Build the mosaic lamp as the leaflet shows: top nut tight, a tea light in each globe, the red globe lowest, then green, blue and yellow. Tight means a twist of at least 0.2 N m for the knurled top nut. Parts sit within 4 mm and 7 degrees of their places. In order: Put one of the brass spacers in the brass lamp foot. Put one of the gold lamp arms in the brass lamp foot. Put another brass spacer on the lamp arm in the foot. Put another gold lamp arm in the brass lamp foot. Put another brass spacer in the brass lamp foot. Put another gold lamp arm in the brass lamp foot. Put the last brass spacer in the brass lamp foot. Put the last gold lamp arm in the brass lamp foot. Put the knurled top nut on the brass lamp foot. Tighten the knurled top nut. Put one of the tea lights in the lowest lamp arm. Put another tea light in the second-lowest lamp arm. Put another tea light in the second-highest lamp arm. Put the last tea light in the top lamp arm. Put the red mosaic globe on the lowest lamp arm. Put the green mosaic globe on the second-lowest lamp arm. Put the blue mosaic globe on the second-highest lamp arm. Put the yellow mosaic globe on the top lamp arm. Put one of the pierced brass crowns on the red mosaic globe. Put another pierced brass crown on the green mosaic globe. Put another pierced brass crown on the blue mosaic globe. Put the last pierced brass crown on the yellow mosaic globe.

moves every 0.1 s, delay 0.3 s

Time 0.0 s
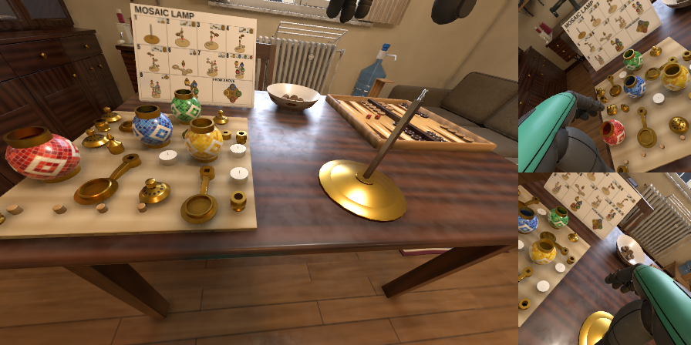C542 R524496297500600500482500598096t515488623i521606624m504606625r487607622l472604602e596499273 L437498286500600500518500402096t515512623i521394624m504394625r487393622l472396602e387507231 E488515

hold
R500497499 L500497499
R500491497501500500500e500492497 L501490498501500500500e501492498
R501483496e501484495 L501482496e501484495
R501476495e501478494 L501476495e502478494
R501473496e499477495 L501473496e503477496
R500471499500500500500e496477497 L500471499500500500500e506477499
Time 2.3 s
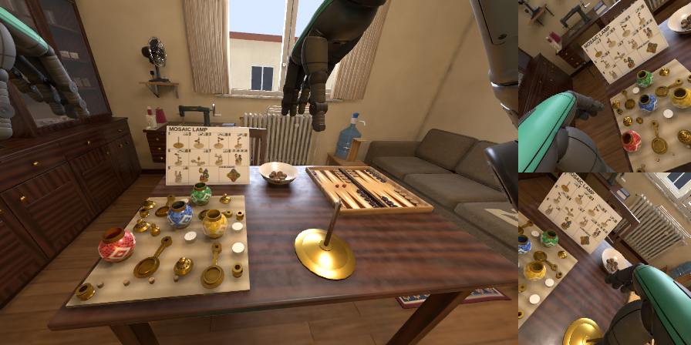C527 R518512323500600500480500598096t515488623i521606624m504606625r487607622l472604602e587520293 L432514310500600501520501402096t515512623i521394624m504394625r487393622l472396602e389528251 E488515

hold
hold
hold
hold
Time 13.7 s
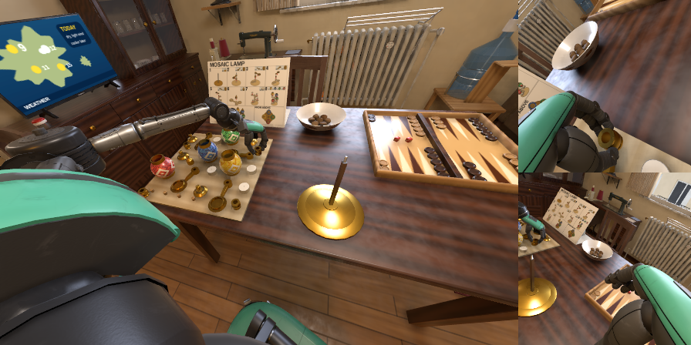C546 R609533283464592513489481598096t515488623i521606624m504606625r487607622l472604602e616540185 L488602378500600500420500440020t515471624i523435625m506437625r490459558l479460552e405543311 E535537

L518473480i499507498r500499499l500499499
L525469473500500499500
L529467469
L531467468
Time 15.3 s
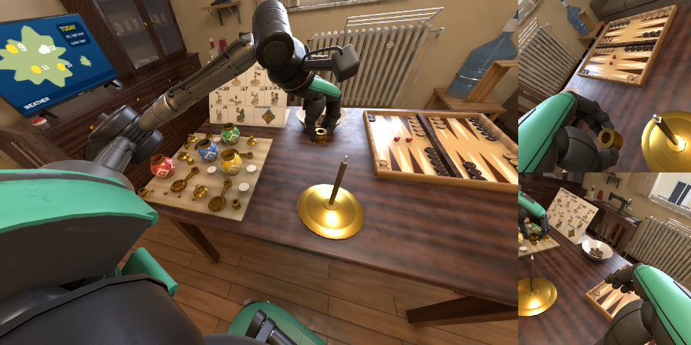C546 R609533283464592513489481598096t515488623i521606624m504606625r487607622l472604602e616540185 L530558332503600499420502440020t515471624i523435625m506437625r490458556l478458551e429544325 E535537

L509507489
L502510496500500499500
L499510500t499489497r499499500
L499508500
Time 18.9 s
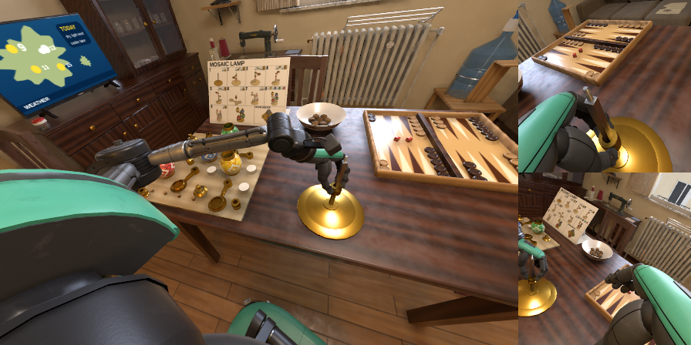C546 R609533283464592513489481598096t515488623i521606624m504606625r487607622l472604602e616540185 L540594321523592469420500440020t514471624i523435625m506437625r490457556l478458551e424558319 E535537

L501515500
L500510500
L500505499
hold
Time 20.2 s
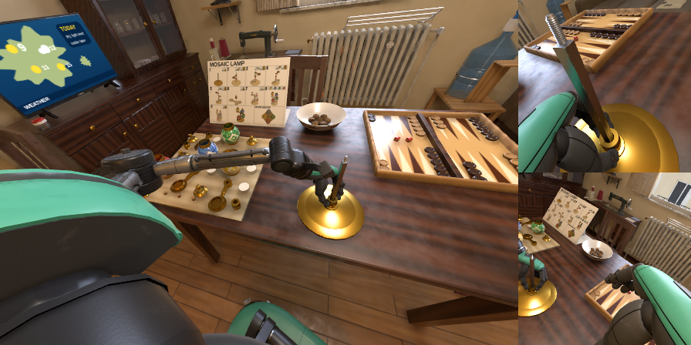C546 R609533283464592513489481598096t515488623i521606624m504606625r487607622l472604602e616540185 L540607321523592469420500440022t515473624i524434625m506437625r490457556l478458551e424563317 E535537

Li500494500r500502506l500501502
Li500497500r500500505l500501504
Lr500500503l500501503
L499496502r500500502l501502504
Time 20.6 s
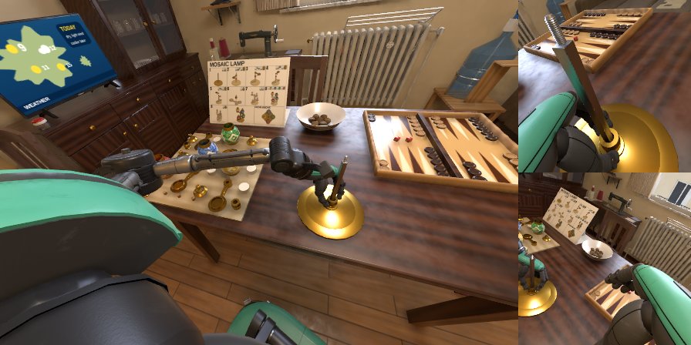C546 R609533283464592513489481598096t515488623i521606624m504606625r487607622l472604602e616540185 L540607321523592469420500440030t514476624i524429625m506431625r490458557l478458551e424563317 E535537

L498490504r500500502l501501503
L496483506r500500502l501501504
L494477508r500500502l500500502
L493470512
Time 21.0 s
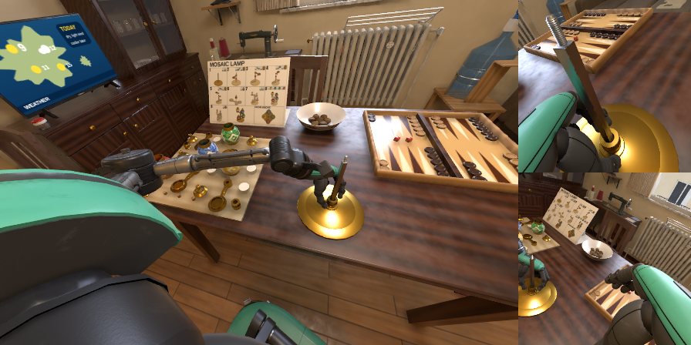C546 R609533283464592513489481598096t515488623i521606624m504606625r487607622l472604602e616540185 L540606321523592469420500440039t514480624i524426625m506426625r490459562l478460556e424562317 E535537

L492461518r500501501
L490455522r500501501
L488454526501501501500e497480505
L487457530
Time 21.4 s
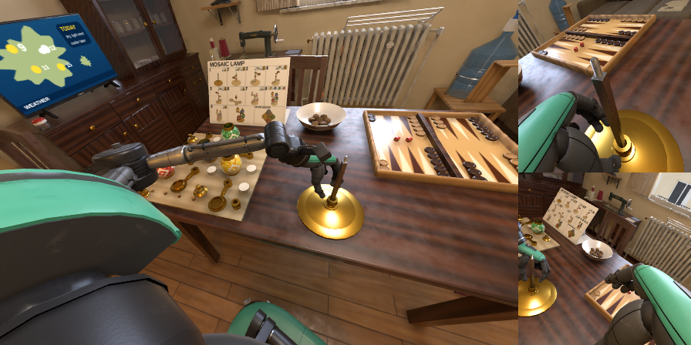C546 R609533283464592513489481598096t515488623i521606624m504606625r487607622l472604602e616540185 L538597325523592469420500440039t514480624i524426625m506426625r490459565l478461559e422558318 E535537

L485460534502501502500
L481467538503501503500
L478474541504501503500
L475485543505501503500
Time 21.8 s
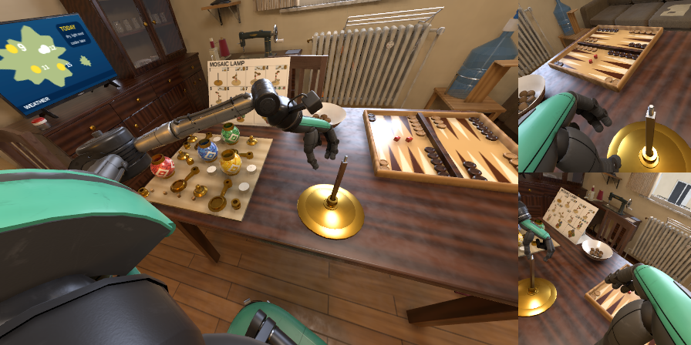C546 R609533283464592513489481598096t515488623i521606624m504606625r487607622l472604602e616540185 L533578336523593470420500441039t514480624i524426625m506426625r490460566l478461559e420551320 E535537

L472495544506502504500
L469505542506502505500
L467513540506502505500
L466520536507502504500
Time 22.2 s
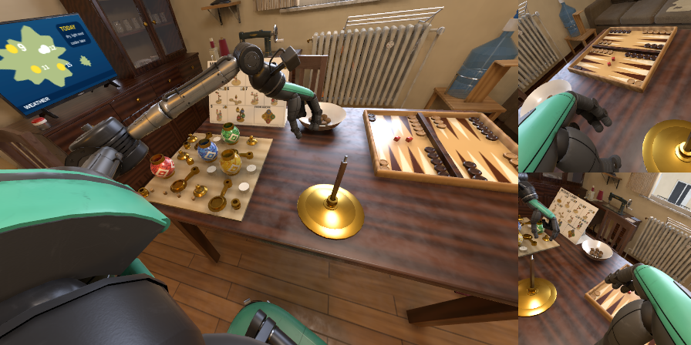C546 R609533283464592513489481598096t515488623i521606624m504606625r487607622l472604602e616540185 L524567353518595475419500442039t514480624i524426625m506426625r490460566l478461559e420547321 E535537

L466524532507502504500
L466527529507501504500e488498493
L465531526507501505500e487497492
L464535522507502505500e486498491
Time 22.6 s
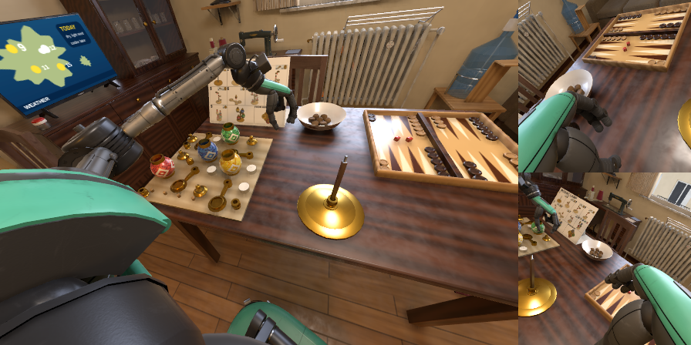C546 R609533283464592513489481598096t515488623i521606624m504606625r487607622l472604602e616540185 L510572370511598483417500445039t514480624i524426625m506426625r490460566l478461559e417546319 E535537

L465537518506502504500
L466537513505501503500
L467536507505501503500
L472533501504501502500
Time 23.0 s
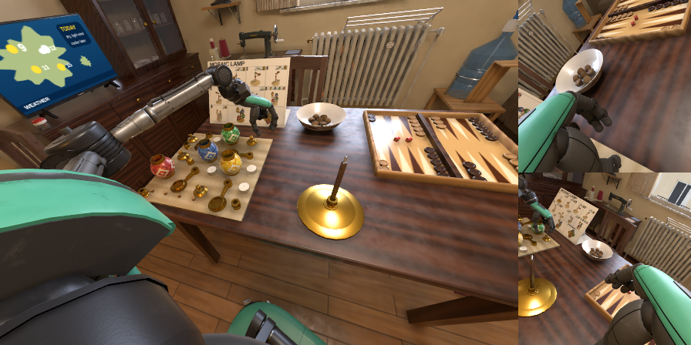C546 R609533283464592513489481598096t515488623i521606624m504606625r487607622l472604602e616540185 L495585382505600492415500447039t514480624i524426625m506426625r490460566l478461559e412546316 E535537

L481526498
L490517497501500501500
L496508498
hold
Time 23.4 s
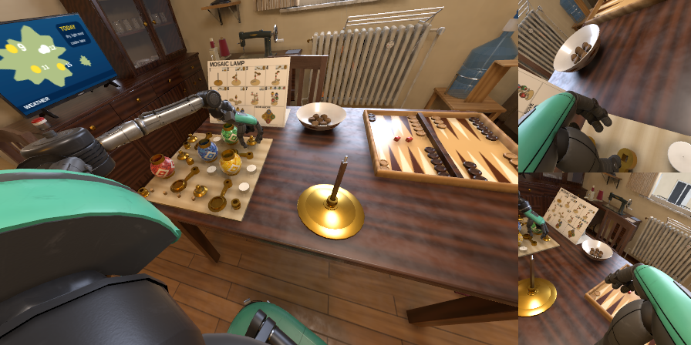C546 R609533283464592513489481598096t515488623i521606624m504606625r487607622l472604602e616540185 L481600386501600499414500449039t514480624i524426625m506426625r490460566l478461559e406545312 E535537

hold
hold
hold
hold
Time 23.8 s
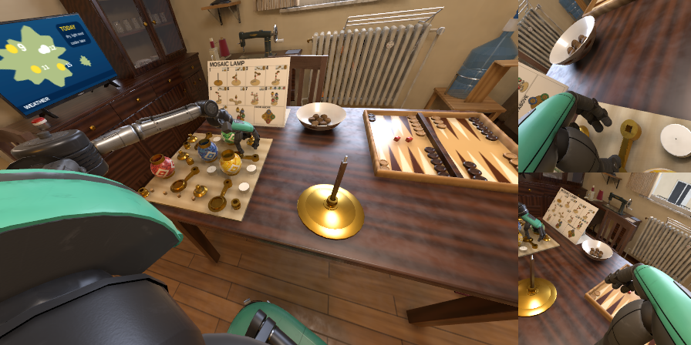C546 R609533283464592513489481598096t515488623i521606624m504606625r487607622l472604602e616540185 L478605385500600500414500449039t514480624i524426625m506426625r490460566l478461559e405545311 E535537

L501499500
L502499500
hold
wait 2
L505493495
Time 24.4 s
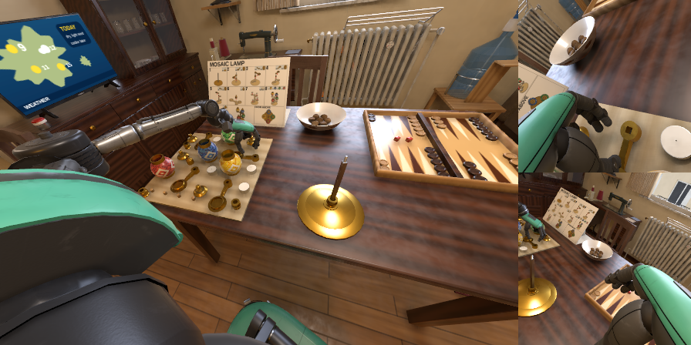C546 R609533283464592513489481598096t515488623i521606624m504606625r487607622l472604602e616540185 L479605385500600500414500449039t514480624i524426625m506426625r490460566l478461559e405545311 E535537

L511489491
L513496490
L513508491
L508509494
L503504498
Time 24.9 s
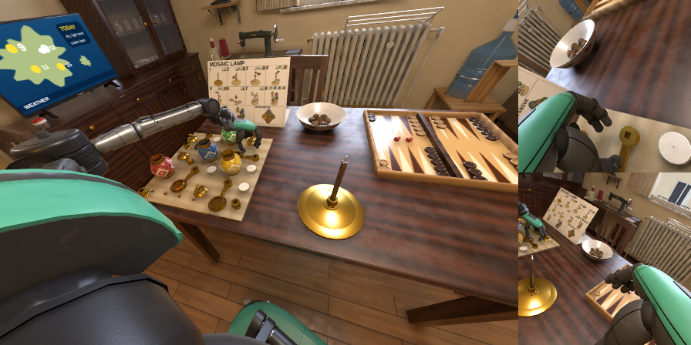C546 R609533283464592513489481598096t515488623i521606624m504606625r487607622l472604602e616540185 L481603383500600500414500448039t514480624i524426625m506426625r490460566l478461559e405544311 E535537

hold
hold
L499508500
L498516501
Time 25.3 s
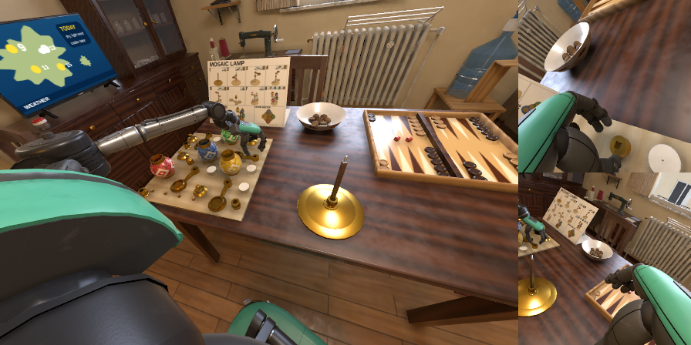C546 R609533283464592513489481598096t515488623i521606624m504606625r487607622l472604602e616540185 L485605381500600500414500449039t514480624i524426625m506426625r490460566l478461559e405545311 E535537

L499519501
L500516501
L500510500
hold
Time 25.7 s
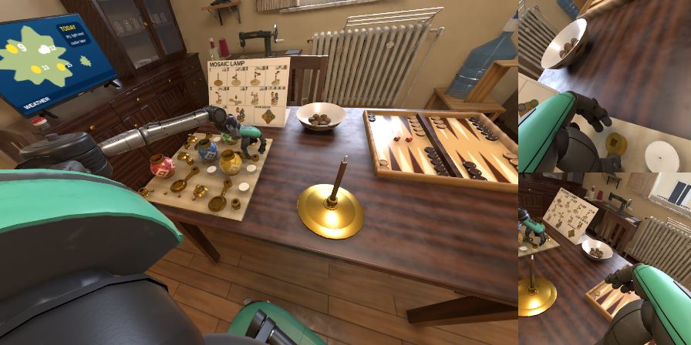C546 R609533283464592513489481598096t515488623i521606624m504606625r487607622l472604602e616540185 L484609381500600500414500448039t514480624i524426625m506426625r490460566l478461559e406547311 E535537

hold
hold
Lt501495500i500504500m500504500
L500500501
Li500504500m500504500
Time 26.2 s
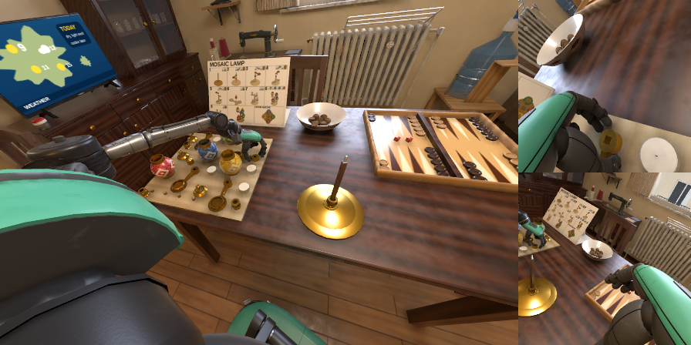C546 R609533283464592513489481598096t515488623i521606624m504606625r487607622l472604602e616540185 L484613381500600500414500449039t514480624i524426625m506426625r490460566l478461559e407548311 E535537

Lt500496500i500504500m500504500
L500499500i500504500m500504500
Lt500496500i500504500m500504500
Lt500501500i500504500m500504500
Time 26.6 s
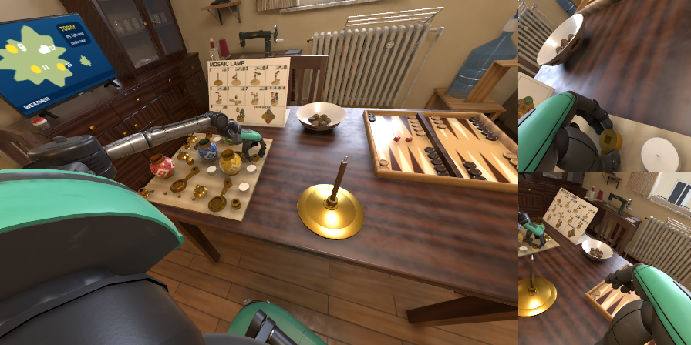C546 R609533283464592513489481598096t515488623i521606624m504606625r487607622l472604602e616540185 L484613382500600500414500449030t515476624i524431625m506430625r490460566l478461559e407548311 E535537

Li500499500m500504500
Lm500505500
Lt500498500i500501500m501500500
Lt501488498i499506499m500503498r500500499l501500499
Lt501482496i499509498m500506497r500500497l501499497
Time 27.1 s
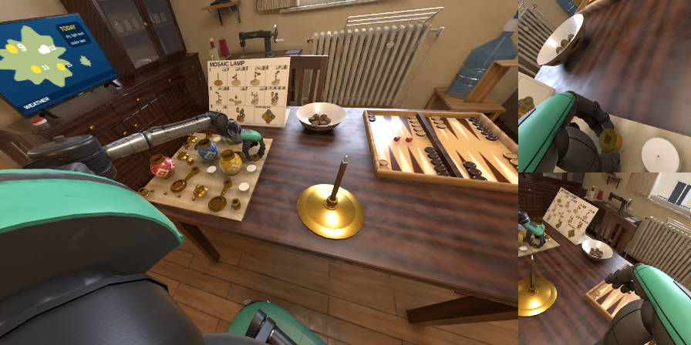C546 R609533283464592513489481598096t515488623i521606624m504606625r487607622l472604602e616540185 L484613382500600500414500449026t515476624i524433625m506436625r490460566l478461559e407548311 E535537

Lt501483495i499508498m500507497
Lt502482494i499510497m500509496r500500497l501500497
Lt502479493i498512496m499511495r500500497l500500498
Ll500500498
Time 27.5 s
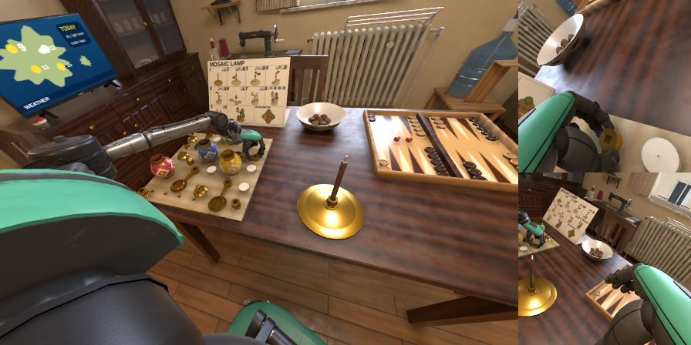C546 R609533283464592513489481598096t515488623i521606624m504606625r487607622l472604602e616540185 L484613382500600500414500449022t515473624i524435625m506437625r490460564l479461558e407548311 E535537

Lt503477492i498513496m499511495r500499497l500499498
Lt503476492m500511496l500499498
L500498500m500512496r500499497l500499498
L500495500t503476492l500499498
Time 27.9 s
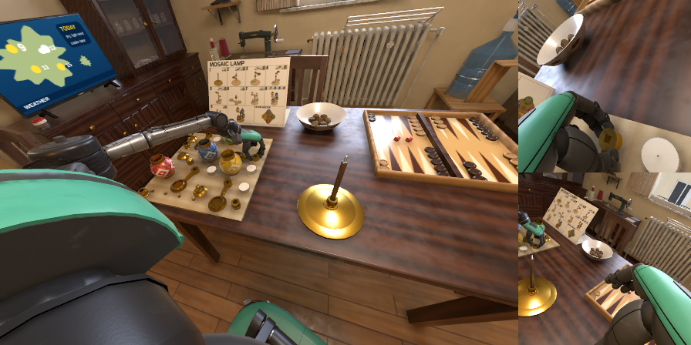C546 R609533283464592513489481598096t515488623i521606624m504606625r487607622l472604602e616540185 L484613382500600500414500449021t515472624i523435625m506437624r490460560l479460554e407548311 E535537

L500491500t503475491i498513496m499512495r500499498
L499486499
L499480499
L500477500
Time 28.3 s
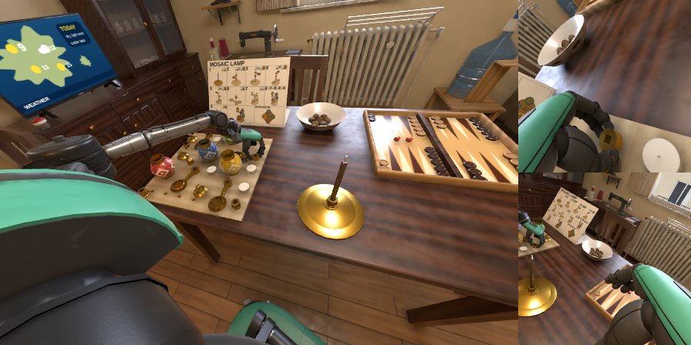C546 R609533283464592513489481598096t515488623i521606624m504606625r487607622l472604602e616540185 L484612382500600500414500449021t515472624i524436625m506438625r490459557l478459552e407548311 E535537

L501479500t502471489i498516495m500513493r500499499
L500486500t503469488m500514493
L500494500500500500500
L500498500
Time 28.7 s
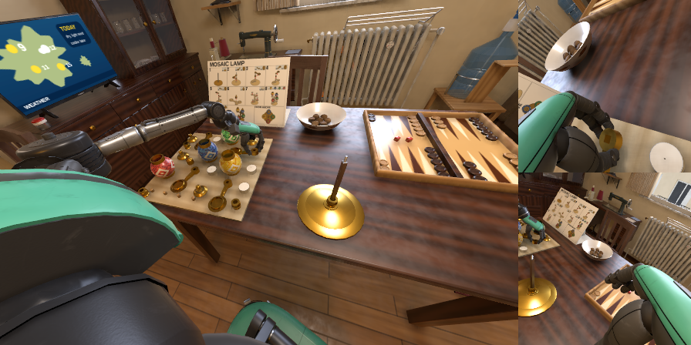C546 R609533283464592513489481598096t515488623i521606624m504606625r487607622l472604602e616540185 L484604382500600500414500449020t516472624i524435625m506438625r490458556l478458551e406546311 E535537

hold
hold
L500492500
L500484500
L500478499
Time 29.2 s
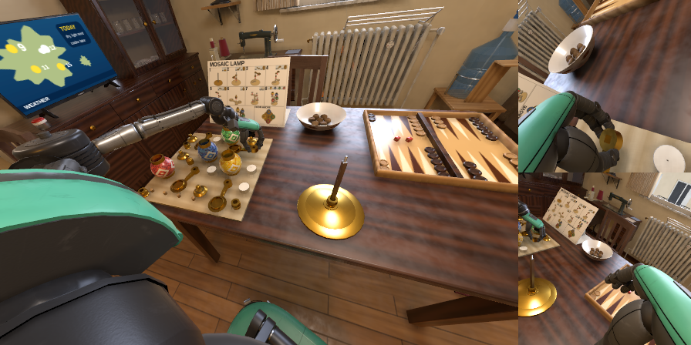C546 R609533283464592513489481598096t515488623i521606624m504606625r487607622l472604602e616540185 L484602382500600500414500448020t516472624i524436625m506438625r490457556l478458551e405545311 E535537

L501475498500499500500
L502466497500498500500
L504456496500496501500
L507449492500494501500
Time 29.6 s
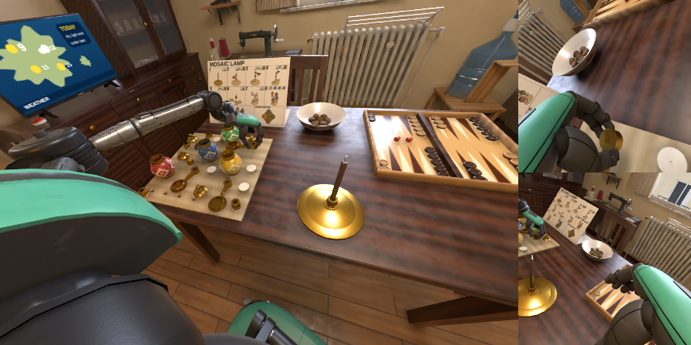C546 R609533283464592513489481598096t515488623i521606624m504606625r487607622l472604602e616540185 L484596382500600500414500448020t516472624i524436625m506438625r490457556l478458551e405544311 E535537

L510446488500492500500
L512448485500488501500e505492505
L516452482500485501500
L521456478500482501500
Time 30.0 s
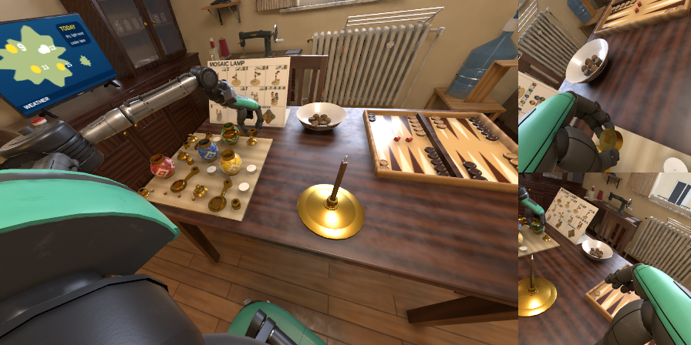C546 R609533283464592513489481598096t515488623i521606624m504606625r487607622l472604602e616540185 L486579380500600500417500444020t516472624i524436625m506438625r490457556l478458551e405541311 E535537

L525460473500479501500
L529465469500476502500
L532471466500473502500
L534478464500471502500
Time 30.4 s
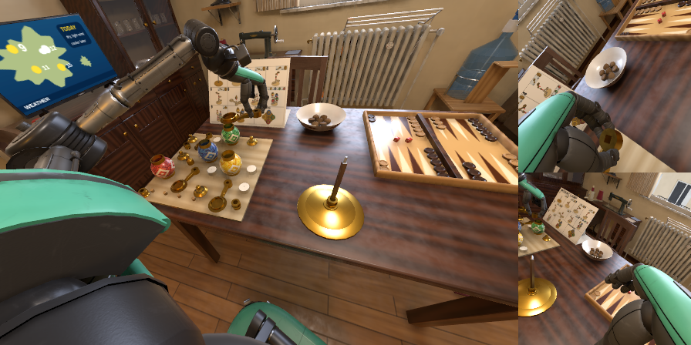C546 R609533283464592513489481598096t515488623i521606624m504606625r487607622l472604602e616541185 L493559372499600500431500428020t516472624i524436625m506438625r490457556l478458551e408539314 E535537

L534484464500471502500e552491523
L532490467499474502500e546480517
L529494469499476502500e537466511
L529499468499476502500e533448504
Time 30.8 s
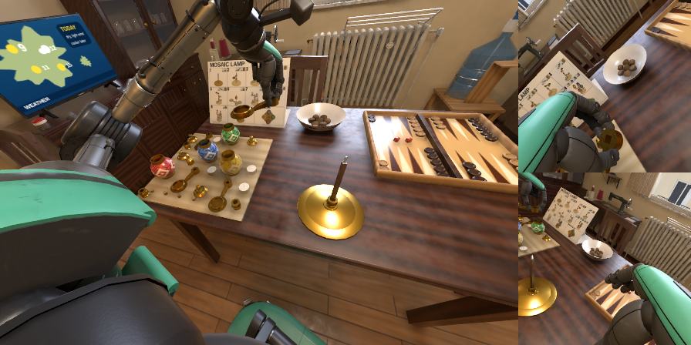C546 R609533283464592513489481598096t515488623i521606624m504606625r487607622l472604602e616541185 L506547358498600500464499407020t516472624i524436625m506438625r490457556l478458551e424540323 E535537

L531502467499474502500e536435497
L533504465499471501500e542435489
L533508464499470501500e549445484
L532512465499470501500e553461482
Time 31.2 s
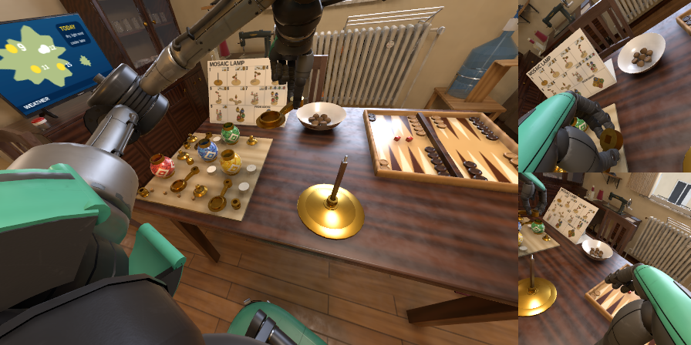C546 R609533283464592513489482598096t515488623i521606624m504606625r487607622l472604602e616540185 L518544344496600498500498400020t516472624i525436625m506438625r490457556l478458551e441526328 E535537

L531516467498472501500e552476482
L526519471498476501500e546486483
L518520479499483500500e533493487
L511518487499490500500e519495491
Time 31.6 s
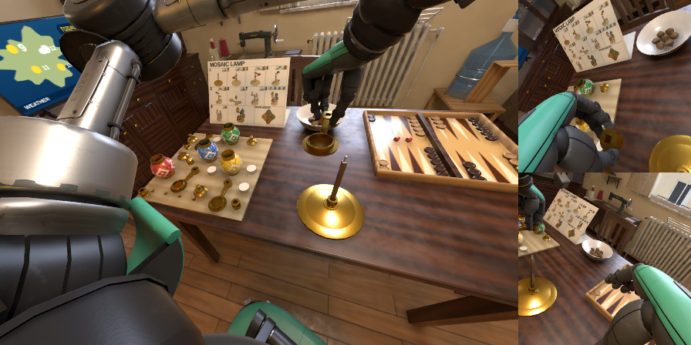C546 R609533283464592513489482598096t515488623i521606624m504606625r487607622l472604602e616541186 L532548330495600496542498409020t516472624i525436625m506438625r490457556l478458551e461503322 E535537

L504514495499496500500e507496495
L501510499e502497497
L500508500e500497498
L500506500e500497498
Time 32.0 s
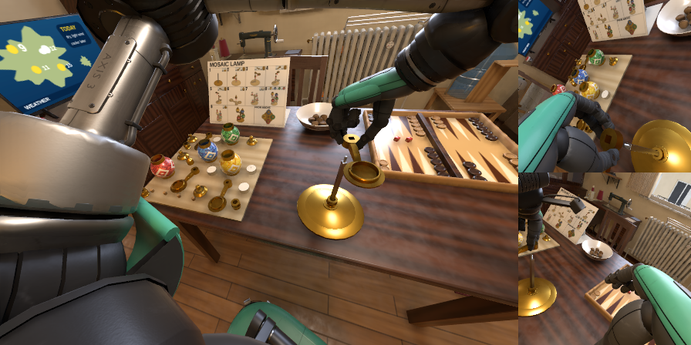C546 R609533283464592513489481598096t515488623i521606624m504606625r487607622l472604602e616541186 L541556320496600493564498424020t516472624i525436625m506438625r490457556l478458551e476499316 E535537

hold
hold
hold
hold
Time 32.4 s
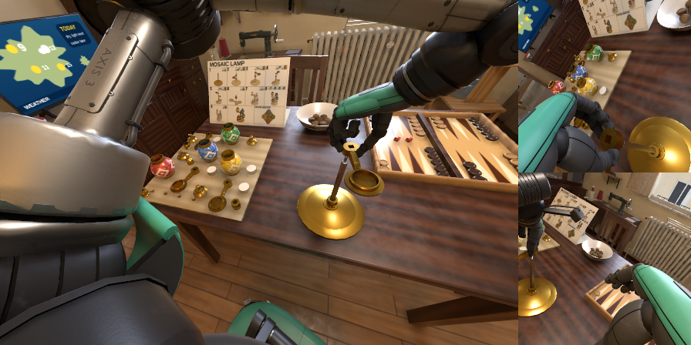C546 R609533283464592513489481598096t515488623i521606624m504606625r487607622l472604602e616541185 L541560320496600493565497424020t516472624i525436625m506438625r490457556l478458551e477497315 E535537

hold
hold
L499499500
hold
Lt502469488i497517494
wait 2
L499500499499499502500e503497497
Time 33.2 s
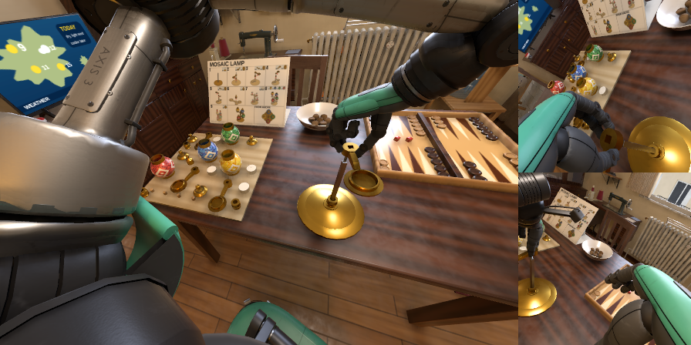C546 R609533283464592513489481598096t515488623i521606624m504606625r487607622l472604602e616540185 L541560320496600493565497424020t516472624i525436625m506438625r490457556l478458551e477497315 E535537

L498501499499499504500e506496495
L499505499499499503500e506496495
L499510500e504498497
L499511500e504498497
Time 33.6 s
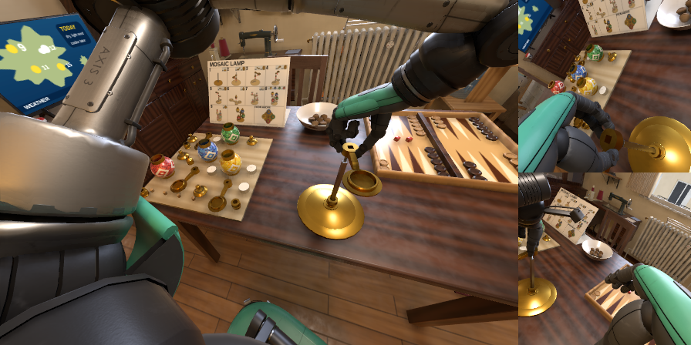C546 R609533283464592513489481598096t515488623i521606624m504606625r487607622l472604602e616540185 L541560320495600492565498424020t515472624i525436625m506438625r490457556l478458551e477497315 E535537

L499512500e504498497
L500512500500500500500e504498497
L500511500e505499497
L500506500
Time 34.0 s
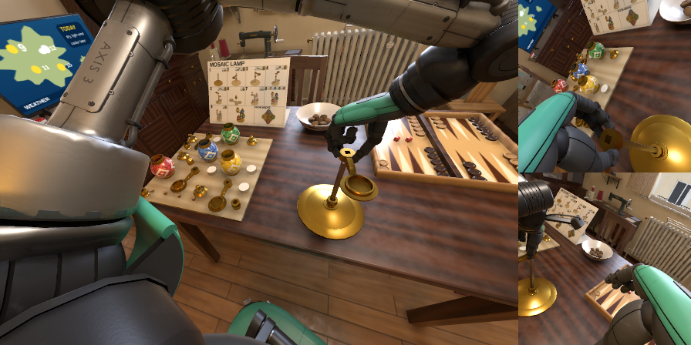C546 R609533283464592513489481598096t515488623i521606624m504606625r487607622l472604602e616540185 L540564320492599492566499425020t515472624i525436625m506438625r490457556l478458551e479495313 E535537

hold
L499499500t504469488
hold
Lt504472490i497515495m499512495
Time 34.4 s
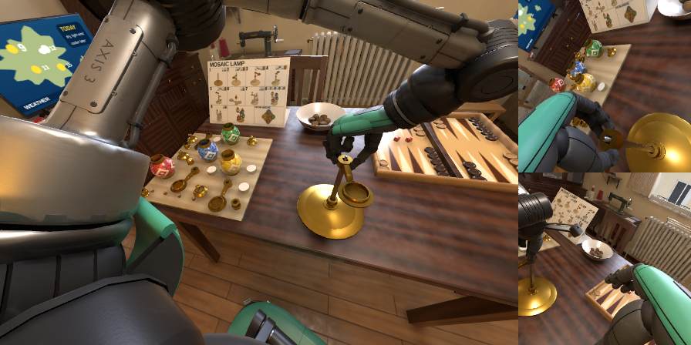C546 R609533283464592513489481598096t515488623i521606624m504606625r487607622l472604602e616540185 L540569320492599492566499425020t515472624i525436625m506438625r490457556l478458551e481495312 E535537

Lt503476492i497512496m500509496e499505504
Lt502480494i497511497m500508497e498512509
L500500500t502482495i498510497m500506497e498516511
L499505500501500499500t501484496i498509498m500505498e499509506
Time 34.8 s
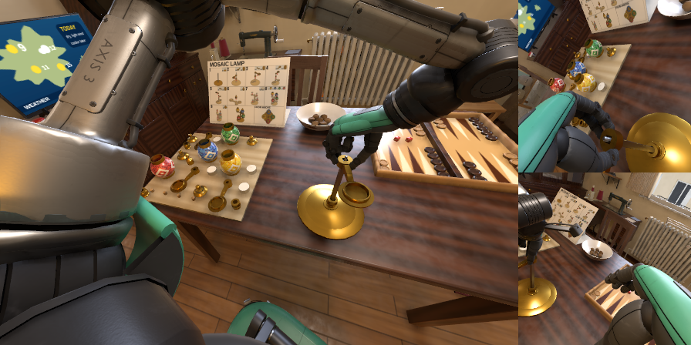C546 R609533283464592513489481598096t515488623i521606624m504606625r487607622l472604602e616540185 L540569320492599492566499425020t515472624i525436625m506438625r490457556l478458551e481495312 E535537

L499510499503500497500t501485496e498500501
L498511498506500493500t501486496i499508498m500504498e495496500
L498510498508500490500
L497510498510500488500t501487497i499507498
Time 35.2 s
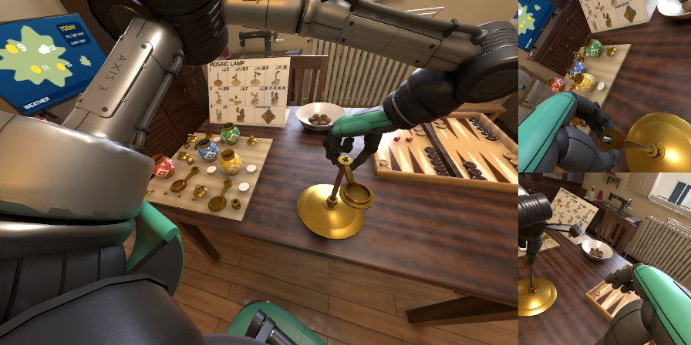C546 R609533283464592513489481598096t515488623i521606624m504606625r487607622l472604602e616540185 L540570320492599492566499425021t516473624i524436625m506438625r490457556l478458551e480500315 E535537

L497510498512500487500
L497511498512500487500m500504499
L498512497511500488500t501488497m500503499e494508507
L499513496509501490500e492543524
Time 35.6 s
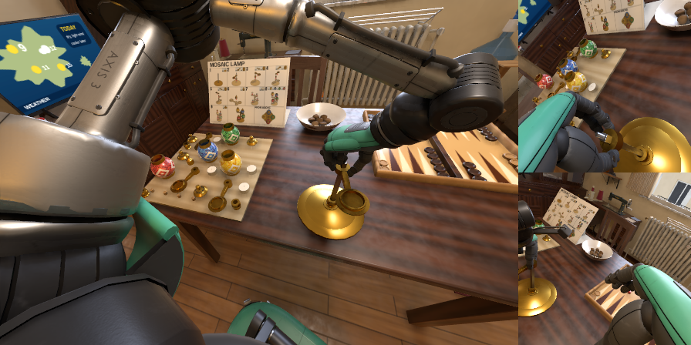C546 R609533283464592513489481598096t515488623i521606624m504606625r487607622l472604602e616541185 L540574320506600504566499425021t515473624i524436626m506438625r490457556l478458551e477498316 E535537

Re500500500 L499513498507501491500e489573533
L498515500506499492500i498509497m500505498e489577526
L499521501504498495500e495557513
L500528501502499498500e500540505
